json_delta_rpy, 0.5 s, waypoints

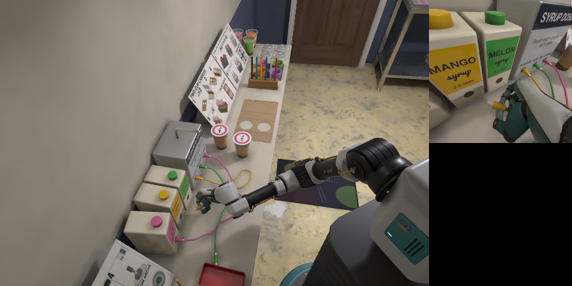R 433 -523 52, 47 11 -88, 1 -99 -12, 2, tips 18 34 106, 19 58 107, 6 45 63, -10 43 56, -22 42 51. Base. Camera 512 68 1099, -20 -65 -74, -91 40 -10

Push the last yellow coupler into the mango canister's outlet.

{"arm": {"position": {"x": 14.3, "y": 15.1, "z": 0.2}, "rotation": {"roll": 4.2, "pitch": 0.3, "yaw": -21.3}, "grip": 0.00, "thumb": {"thumb_x": 2.6, "thumb_y": 17.6, "thumb_z": -10.1}, "index": {"index_x": 2.2, "index_y": -17.0, "index_z": -10.1}, "middle": {"middle_x": 0.0, "middle_y": -0.5, "middle_z": 0.6}, "ring": {"ring_x": -0.4, "ring_y": -0.5, "ring_z": -0.2}, "little": {"little_x": 0.4, "little_y": 0.0, "little_z": -0.1}}, "base": {"forward": 0.1, "left": -0.2, "turn_left": 0.0}}
